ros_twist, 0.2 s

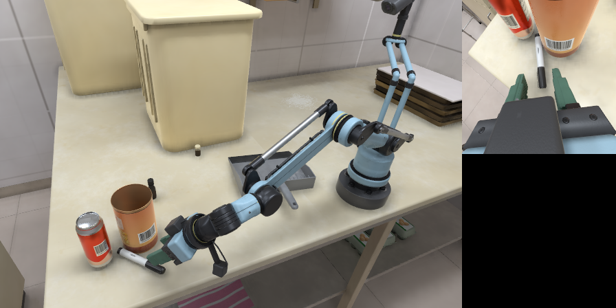R 435 494 78, 69 6 -72, 0 -100 -9, 44. Camera 148 846 664, 28 -76 -58, -93 -37 4

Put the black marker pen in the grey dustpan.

twist: {linear: {x: 0.003, y: 0.002, z: -0.016}, angular: {x: 0.00, y: 0.00, z: 0.00}}
gripper: {position: 0.041}
